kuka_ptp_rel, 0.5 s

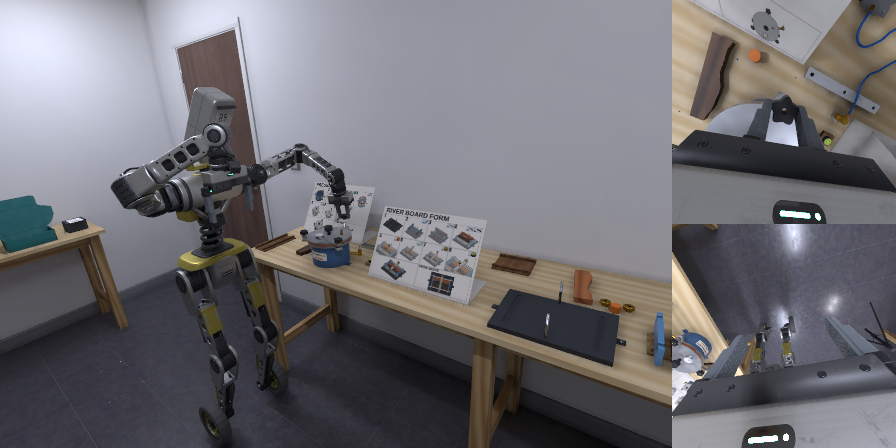R joints 111 31 -80 70 -79 115 -137, 499 -199 437, 0 0 -100, 0 -100 0, 110. L joints 21 102 -36 112 -97 79 -58, 305 511 184, -6 23 -97, 97 24 0, 33. Torso joints 467. Base. Camera 1328 -711 699, -63 71 -33, 77 64 -9

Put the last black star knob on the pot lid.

L: PTP_REL {A1 -1.27, A2 -1.50, A3 -1.31, A4 -0.45, A5 -2.12, A6 -1.87, A7 0.95}
L: GRIP(22.9)
